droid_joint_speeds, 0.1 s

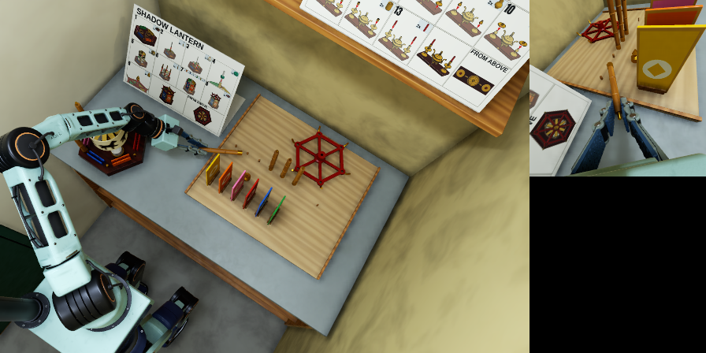R joints -61 62 -45 97 -11 34 102, 584 78 55, 36 -61 -71, -85 -52 1, 15. Torso joints 375. Base. Camera 156 -275 1321, 34 9 -93, 53 -84 12

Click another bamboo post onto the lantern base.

[0.03, -0.61, 0.01, -0.03, 0.00, 0.42, -0.37, 1.00, -0.001, 0.000, 0.000, 0.00]
